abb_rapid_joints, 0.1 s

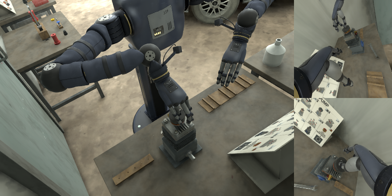R joints 99 59 -92 129 63 -76 69, 485 -188 273, 0 1 -100, 100 9 0, 51, tips 16 40 124, 21 105 124, 4 107 126, -13 56 122, -28 104 102. L joints 86 57 -87 126 84 -43 9, 440 75 248, 3 -19 -98, -47 87 -18, 96, tips 15 14 122, 21 -109 123, 4 -109 124, -13 -109 121, -28 -107 100. Torso joints 689. Base. Camera 896 -456 894, -63 25 -74, 52 84 -16
T_ROB_R: MoveAbsJ [98.7,58.9,-92.0,128.6,62.8,-75.9,68.7], vmax, fine, tool0;
T_ROB_R: g_MoveTo 50.8;
T_ROB_R: Set_thumb [15.7,40.2,124.1];
T_ROB_R: Set_index [20.9,105.3,124.4];
T_ROB_R: Set_middle [4.0,106.8,125.5];
T_ROB_R: Set_ring [-12.5,56.3,121.6];
T_ROB_R: Set_little [-28.2,104.2,102.3];
T_ROB_L: MoveAbsJ [86.0,56.9,-87.4,125.7,84.1,-43.3,9.5], vmax, fine, tool0;
T_ROB_L: g_MoveTo 96.0;
T_ROB_L: Set_thumb [15.3,14.4,121.7];
T_ROB_L: Set_index [21.3,-108.5,123.1];
T_ROB_L: Set_middle [3.7,-108.9,123.9];
T_ROB_L: Set_ring [-12.8,-109.4,120.8];
T_ROB_L: Set_little [-27.9,-106.8,100.0];
Set_torso [689.1];
Set_base [0.0,0.0,0.0];

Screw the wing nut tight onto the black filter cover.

T_ROB_R: MoveAbsJ [98.7,57.5,-92.0,128.6,61.8,-78.8,73.3], vmax, fine, tool0;
T_ROB_R: g_MoveTo 51.1;
T_ROB_R: Set_thumb [15.6,40.4,124.0];
T_ROB_R: Set_index [20.9,105.0,124.6];
T_ROB_R: Set_middle [4.1,106.8,125.5];
T_ROB_R: Set_ring [-12.5,56.2,121.6];
T_ROB_R: Set_little [-28.0,104.1,102.3];
T_ROB_L: Set_thumb [15.4,14.5,121.7];
T_ROB_L: Set_index [21.4,-108.5,123.2];
T_ROB_L: Set_ring [-12.8,-109.6,120.7];
T_ROB_L: Set_little [-28.1,-107.2,99.4];
